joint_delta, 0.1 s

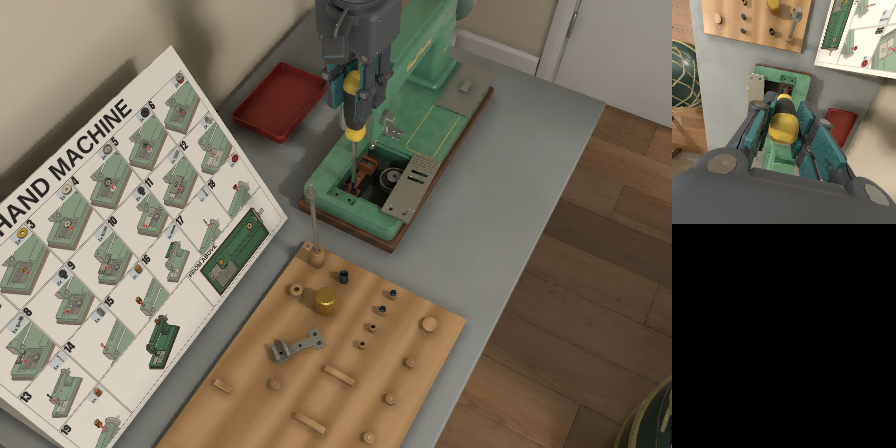R joints 122 10 51 68 133 76 -29, 889 12 235, 0 0 -100, 94 -34 -1, 28. Torso joints 530. Base. Camera 727 605 840, 17 -54 -82, -96 -29 -1

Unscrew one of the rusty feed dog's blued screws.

R521482454501547478744472 B500500500
